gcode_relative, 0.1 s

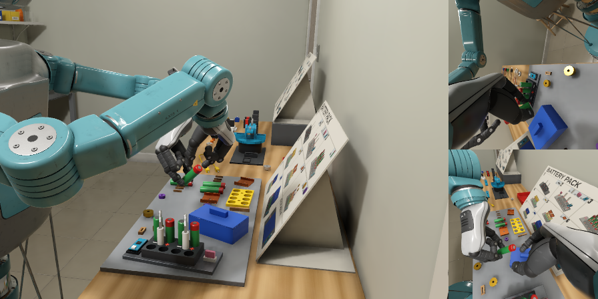R 531 -37 180, -49 24 -84, 74 63 -25, 14, tips 15 26 124, 15 68 125, 6 43 74. L 493 18 121, 43 -25 -87, 50 86 0, 6, tips 16 -32 125, 16 -60 125, 6 -45 64. Camera 611 -827 442, -3 96 -28, 100 4 2

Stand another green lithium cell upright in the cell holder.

T1 G91 G1 X5.0 Y4.8 Z1.7 A0.7 B2.3 C-1.7 S14.1
T2 G91 G1 X0.0 Y0.0 Z0.0 A0.0 B0.0 C0.0 S0.0
